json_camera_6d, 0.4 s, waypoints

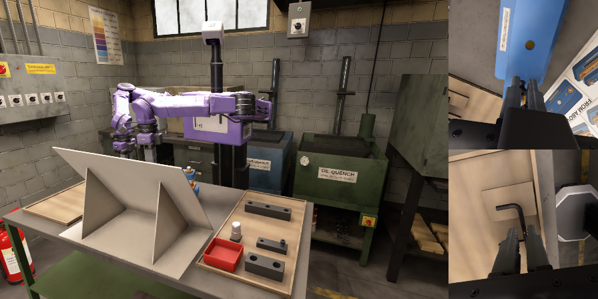R -457 75 1104, 0 95 31, 37 -29 88, 15. L -272 52 874, 0 95 30, -7 30 -95, 11. Base. Camera 453, -1 -95 -30
{"right": {"position": [-0.457, 0.075, 1.104], "rotation": [-0.927, -0.116, 0.356, 0.375, -0.287, 0.882], "gripper": 0.015}, "left": {"position": [-0.272, 0.052, 0.874], "rotation": [0.998, 0.017, -0.067, -0.069, 0.304, -0.950], "gripper": 0.011}, "base": [0.000, 0.000, 0.000]}

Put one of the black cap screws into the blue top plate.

{"right": {"position": [-0.456, 0.075, 1.104], "rotation": [-0.927, -0.117, 0.356, 0.375, -0.287, 0.882], "gripper": 0.015}, "left": {"position": [-0.271, 0.066, 0.878], "rotation": [0.997, 0.020, -0.075, -0.078, 0.304, -0.949], "gripper": 0.000}, "base": [0.000, 0.000, 0.000]}
